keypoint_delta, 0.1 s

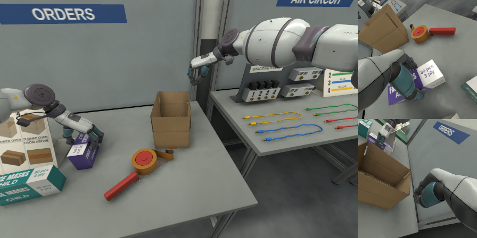R 89 307 720, -13 97 21, -96 -17 22, 0, tips 21 55 152, 30 66 154, 6 61 153. L -431 483 433, -17 98 -3, -97 -17 -17, 69, tips 21 -12 153, 30 -100 154, 6 -103 155. Base. Head 0 38. Camera 564, 0 62 79, 100 0 0

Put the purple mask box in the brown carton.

Rt504521491i499486494m501496498 L500500500509502502491498498t500495500i500505500m500505500 B500500500 E501500
